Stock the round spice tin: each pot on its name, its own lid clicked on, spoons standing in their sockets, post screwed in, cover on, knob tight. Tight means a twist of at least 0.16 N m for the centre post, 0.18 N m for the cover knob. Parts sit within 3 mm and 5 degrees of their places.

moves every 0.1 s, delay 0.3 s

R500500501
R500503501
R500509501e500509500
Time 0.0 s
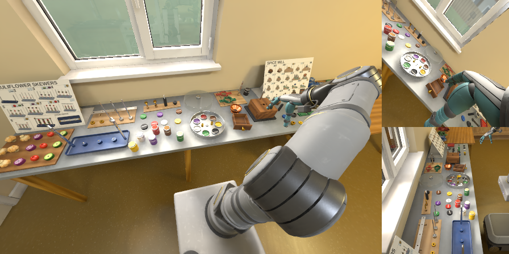C549 R583585340500600500480500598081t513490603i518589604m503589605e532546265

R500517501e500518500
R500520501e500523500
R500516501e500519500
R500509501
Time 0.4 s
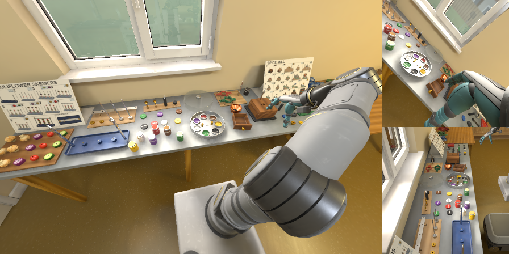C549 R583587340500600500480500598081t513490603i518589604m503589605e532548265

hold
hold
hold
hold
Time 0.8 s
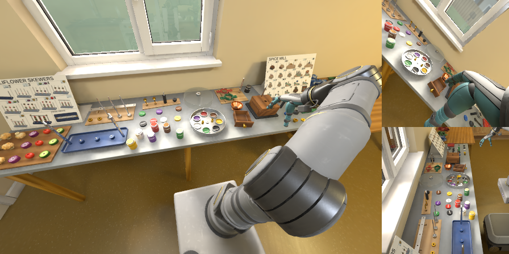C549 R583587338500600500480500598081t513490603i518589604m503589605e532549263

R494503508t500504501i500496501m500496500
R487507517t500510501i500490501m500490500
R477513531500501500500t500511501i500488501m500488500
R468518541500502500500t500512500i500488500m500488500
R462522549500502500500t500505500i500498500m500499500
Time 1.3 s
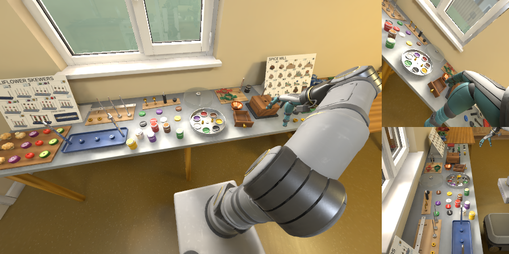C549 R581588340500600500480500598079t513493604i518584605m503586605e532549263

R459523552500503500500t501519500i500489500m500494500
R457524552500503500500t500502500i500498500m500497500
R455525551500503500500t501515499i500491500m500494500
R452526548501503500500t499494500i500503500m500499500
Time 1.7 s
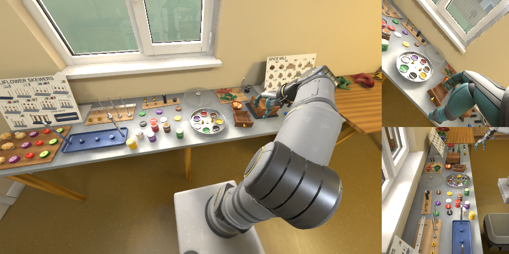C549 R570595355500600500482500598058t513506605i518575606m503577605e533548266

R449526544501503500500
R445527536501503500500
R441527529501503500500
R438528521501503500500
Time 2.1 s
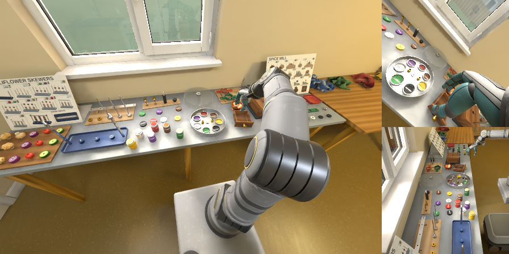C549 R554603371500600499486501599050t513510605i518571606m503573605e534549273

R436527514501503500500
R435527505501503500500
R434526497501503500500
R434526489500503500500
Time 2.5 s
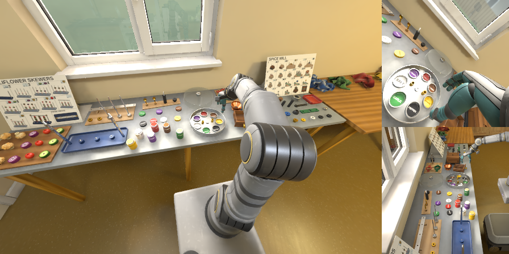C549 R533613379500600499490501599055t512506605i518573606m503573605e533549278

R435525484500503501500
R436525481500503501500
R437524479500503501500
R439525479500503500500
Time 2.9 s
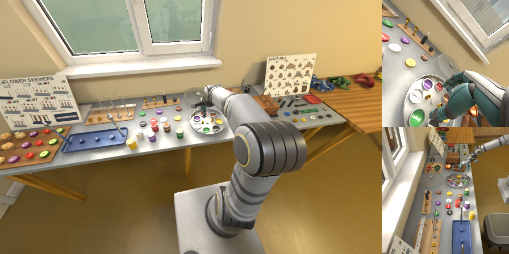C549 R511622377501600500493500600055t512506605i518573606m503573605e531550279

R444524480
R457523485
R471520490500501501500
R485516495
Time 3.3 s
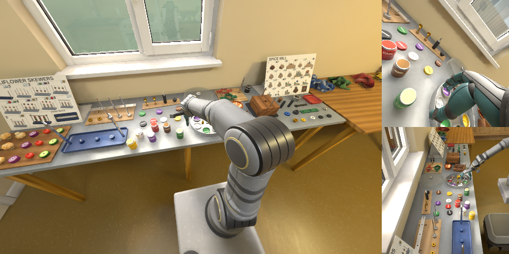C549 R490630370501600500496501600055t512506605i518573606m503573605e527550281

R494512498
R499507500
hold
hold
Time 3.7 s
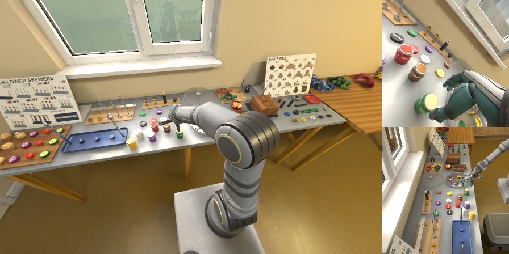C549 R482636367500600500497500600055t512506605i518573606m503573605e525551285

hold
R501500501
hold
hold
R502500501
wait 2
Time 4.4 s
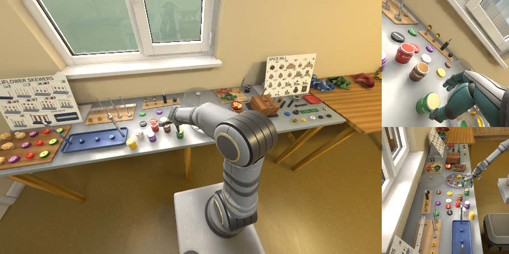C549 R482637367500600500497500600055t512506605i518573606m503573605e525551285

R501499501
hold
hold
hold
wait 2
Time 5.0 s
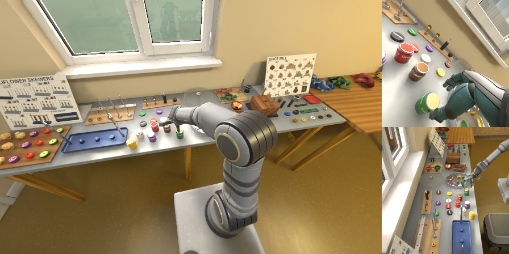C549 R483637368500600500497500600055t512506605i518573606m503573605e525551285

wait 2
R501505501
R501511502
R501519502
R501523501
R501524500
R501522500
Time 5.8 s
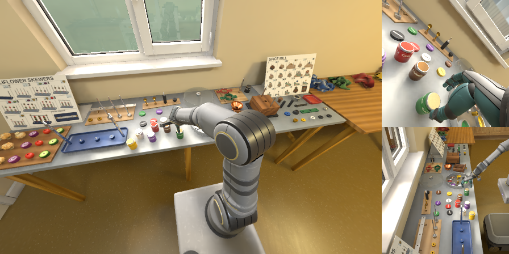C549 R483640368500600500497500600055t512506605i518573606m503573605e524552287

R500517500
R500512501
hold
R501503501
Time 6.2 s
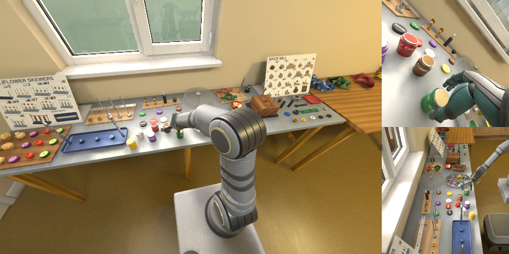C549 R483648368500600499497501600055t512506605i518573606m503573605e522554290

hold
R501501500
hold
hold
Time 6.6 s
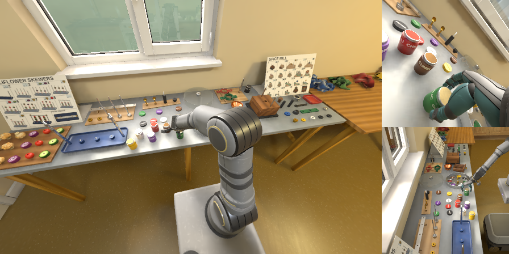C549 R483650368500600500497500600055t512506605i518573606m503573605e522554291

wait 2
Ri500499500m500497500
Rt500502500i500497500m500495500
Rm500495500
Ri500497500m500495500
Rt500502500i500496500m500495500
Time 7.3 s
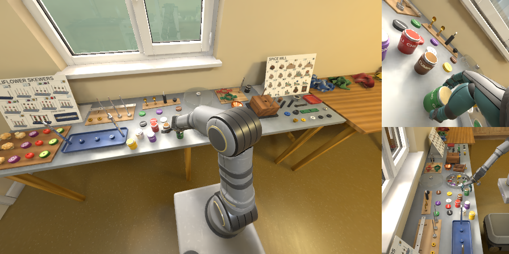C549 R483650368500600500497500600054t512506605i518573606m503572605e521554291

Ri500496500m500495500
Rt500502500i500496500m500495500
Rt500503500i500495500m500495500
Ri500495500m500495500
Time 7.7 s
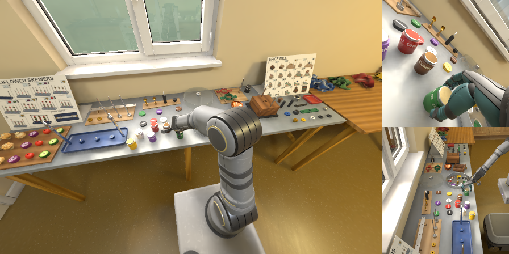C549 R483650368500600500497500600047t512508605i518568606m504566605e521554291

Rt500498500i500494500m500499500
Ri500493500
Rt500500499i500498499m500499499
Rt501510499i500495499m500496499
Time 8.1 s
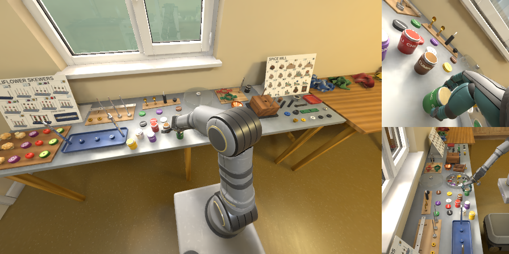C549 R483650368500600500497500600041t513509605i518563606m503562606e521554291

Rt502519497i500492497m500494498
Rt501520498i500490498m500494499
Rt501515499i499492498m500495499
hold
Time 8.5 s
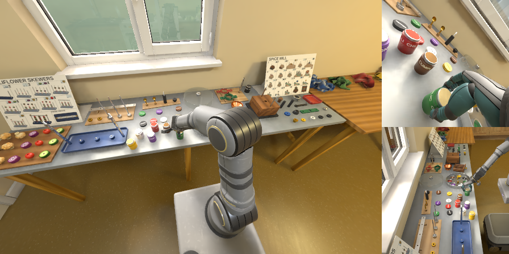C549 R483650368500600500497500600039t513509604i518560605m503560605e521554291

Ri499491498
R501498501
R501490501
R504481501500501500500
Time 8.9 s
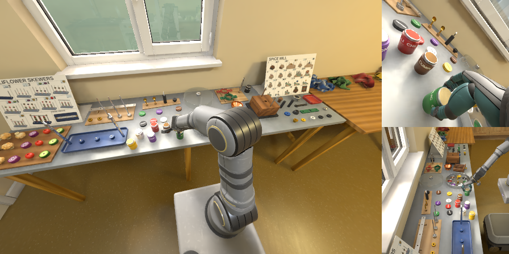C549 R483650368500600500497500600038t513510605i517560605m503560605e521554291

R516471503501504500500
R530466506500507500500
R546470510500512500500t500516498i500490498m500494498
R557478512500515500500t500518497i500489497m501493498
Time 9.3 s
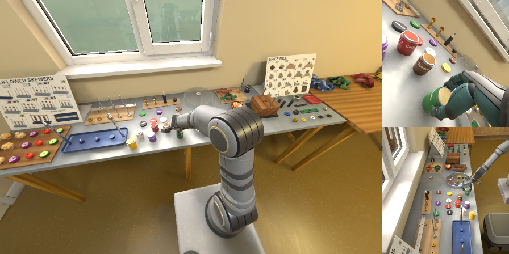C549 R484646368500600500498500600038t513510605i517560605m503560605e523553289

R563487514500517500500t500520497i500487497
R566492514500517500500
R563497513500515500500i499488497
R557501512500513500500t502520496m500492497
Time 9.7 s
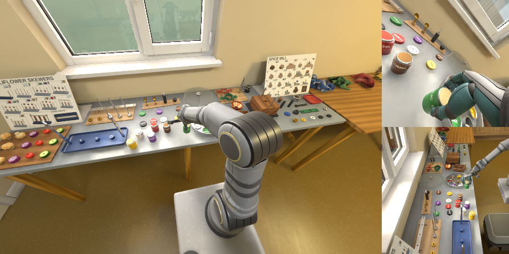C549 R499637371500600500512500599037t512510605i518560605m503560605e527551283

R541506509500509499500
R526510506
R512511503
R505509501500501500500
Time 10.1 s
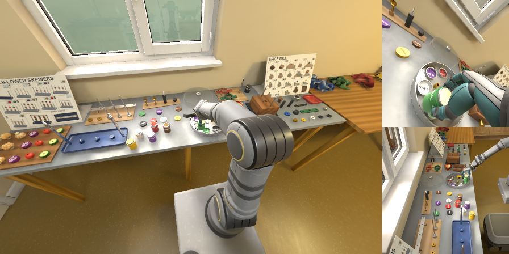C549 R519636376499600500529500596037t512510605i518560605m504560605e530551283

R502506500
R500503500
hold
hold
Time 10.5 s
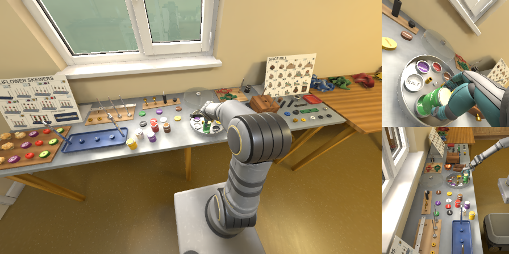C549 R524640377500600500531500595037t513510604i518560605m504560605e530551285

hold
hold
hold
R500499500
hold
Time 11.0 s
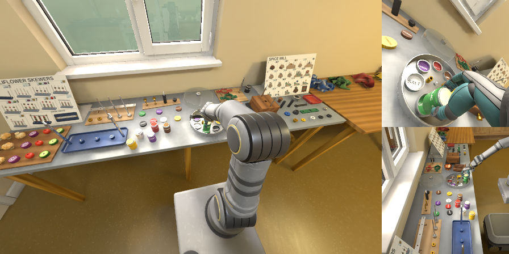C549 R524640376500600500532500595037t513510604i518560605m504560605e530551286

hold
R500506501
R500512503
R500516503
R501517502
R501515500
R500513500
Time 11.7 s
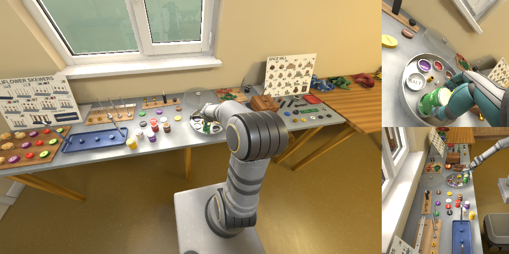C549 R524643377500600500531500595037t513510604i518560605m504560605e530552288

R500508500
hold
hold
hold
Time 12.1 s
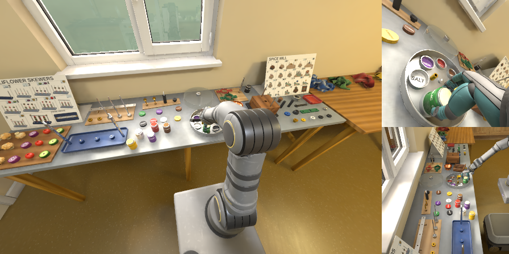C549 R524648377500600500532500595037t513510604i518560605m504560605e529553290

Rt501515498i500491498m500494498
R501500500t500505500i500497500m500498500
R501500500500501500500t500499500i500501500m500501500
Rt500499500i500501500m500501500
R500500500t500499500i500502500m500502500
R500498500t500498500i500502500m500502500
R500491500t500495500i500508500m500507500
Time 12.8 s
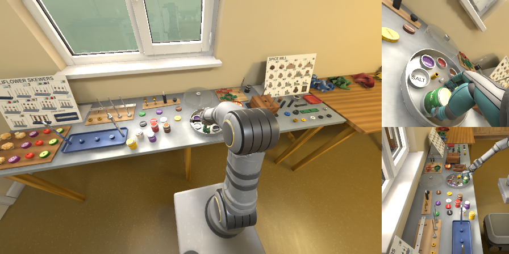C549 R524648377500600500532500595040t513508604i518561606m503561605e529553290

R499482501500499500500t500494500i500510500m500510500
R494476501500498500500t500497500m500509500
R485473501500497500500t500501500
R468476502500495500500
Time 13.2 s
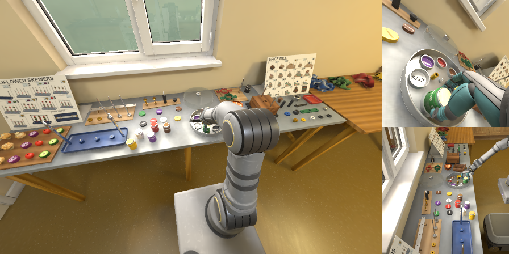C549 R524647377500600500532500595048t513505605i518566606m503566605e529552289

R452481502499492500500
R440487502499490500500
R435492502499489500500t500501500e492504511
R433495502500488500500
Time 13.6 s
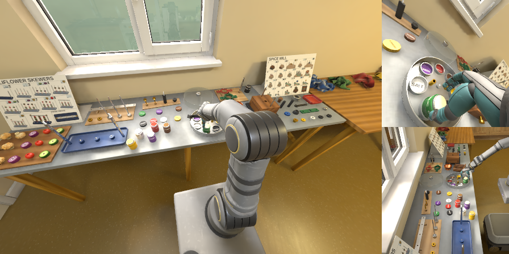C549 R517638377500600500528500596055t513505605i518572606m503573605e528551286

R432498503500488501500
R432499503500488501500
R433500503500488501500
R436502502501489500500
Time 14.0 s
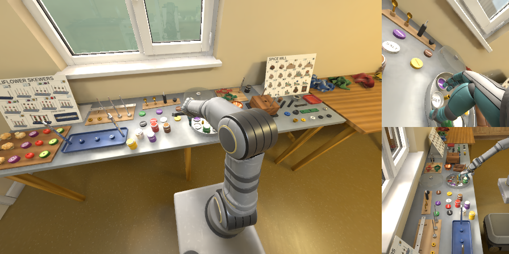C549 R495636378501600500515500599054t513505604i518572606m503573605e525553291

R441504502501491500500
R455507501500494501500
R470509501500496501500
R485509501
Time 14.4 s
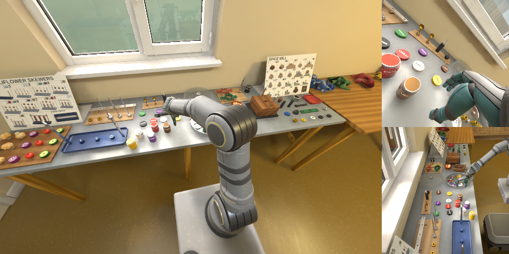C549 R472636379501600500502500600054t513506604i518572606m503573605e518558298

R495508501
R499506500
hold
hold
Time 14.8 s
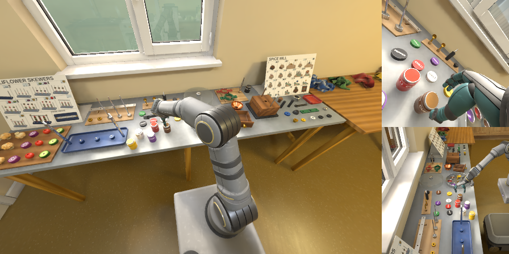C549 R462639379500600500497500600054t513506604i518572606m503573605e515561301

hold
hold
R501507500
R500514500
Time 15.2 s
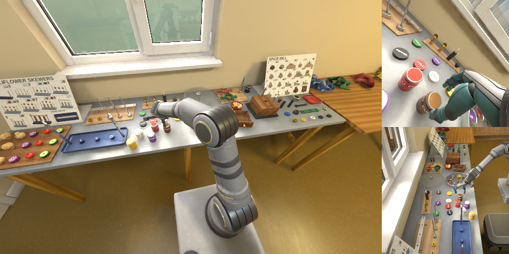C549 R462640379500600500497500600054t513506604i518572606m503573605e515561301

R500521500
R500523500
R500520500
R501513500
R501508500
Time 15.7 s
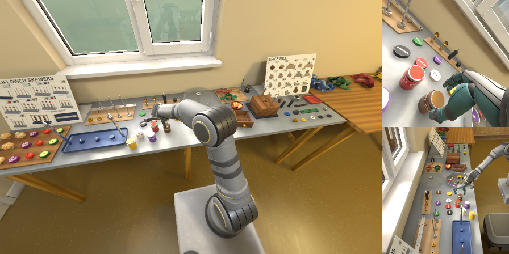C549 R462645379500600500497500600054t513506604i518572606m503573605e513562303

hold
hold
hold
hold
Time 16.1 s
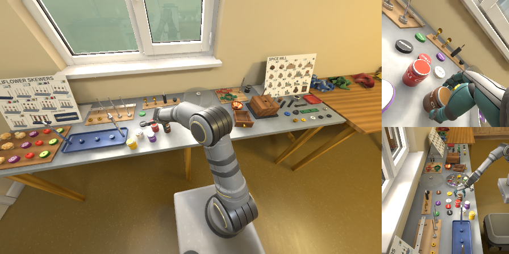C549 R462650379500600500497500600054t513506604i518572606m503573605e512563304

Rt500505500i500496500m500495500
hold
Rt500505500i500496500m500495500
Rt500505500i500495500m500495500
Rt500504500i500495500m500495500
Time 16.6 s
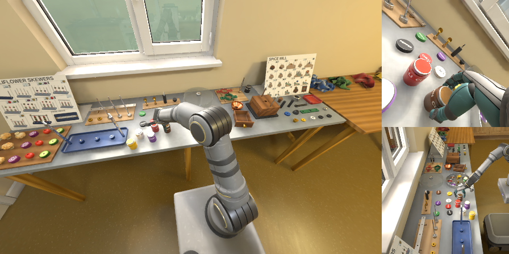C549 R462650379500600500497500600048t513508605i518570606m503569605e512564304

Rt500504500i500495500m500495500
Rt500499500i500498500m500495500
Rt500505500i500497500m500499500
Rt501513498i499493499m500497499
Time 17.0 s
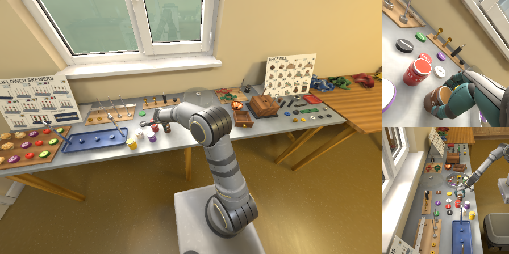C549 R462650379500600500497500600040t513512605i518565606m503564605e512563304

Rt501520497i499489498m500496499
Rm500495498
Rt501519496i500487497m500493498
Rt501519496i500486497m501492498
hold
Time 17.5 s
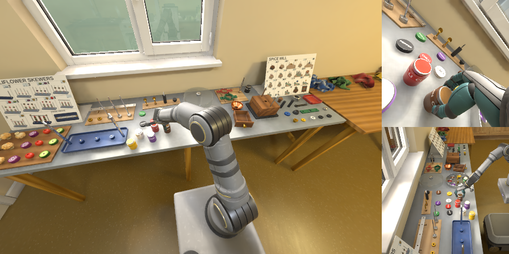C549 R462650379500600500497500600037t513514605i518564606m503564605e512563304

Rt501520495
Rt501521495
R501498501i499486497m500492498
R502490501
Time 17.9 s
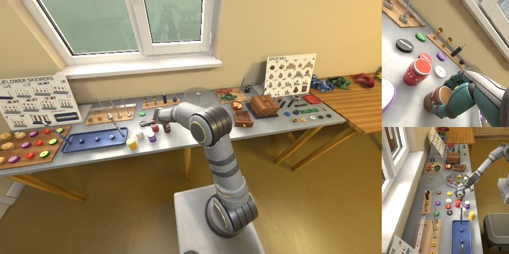C549 R462650379500600500497500600037t513514605i519563605m504563605e512564304

R506480503
R520472508500501500500
R536469515500502500500
R551473521500503500500
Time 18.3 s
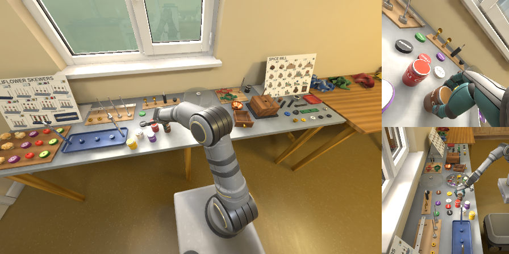C549 R462647379500600500497500600037t513514604i519563605m503563605e513563303

R560479525500504500500e528492497
R565487527500504500500
R567492528500505500500
R567495527500505500500
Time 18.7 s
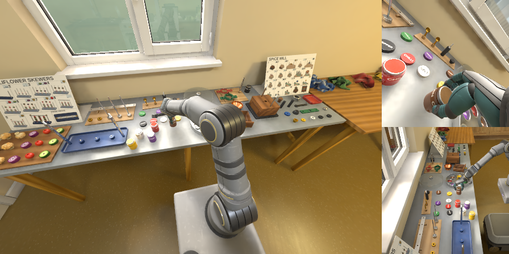C549 R477638385500600500500500600037t513514604i519563605m503563605e521559301

R567496527500505500500
R568497528500505500500
R568497528500505500500
R567498528500505500500
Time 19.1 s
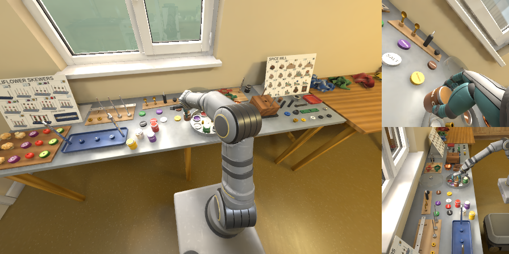C549 R499636395500600500506500600037t513514604i519563605m503563605e529559302

R566499527500504500500
R563501526500504500500
R558502524t503521495
R544506518501503500500
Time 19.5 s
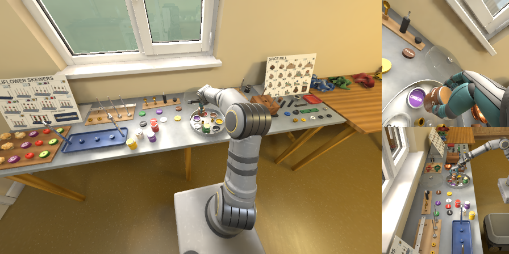C549 R525635405500600500512501599037t512514604i519563605m503563605e536561306

R528510511
R513510505
R505509502
R502506501
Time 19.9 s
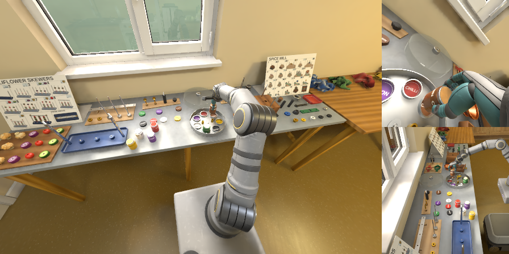C549 R538637411499600500515500599037t514514604i519564605m503563605e543566310

hold
hold
Rt500521495
hold
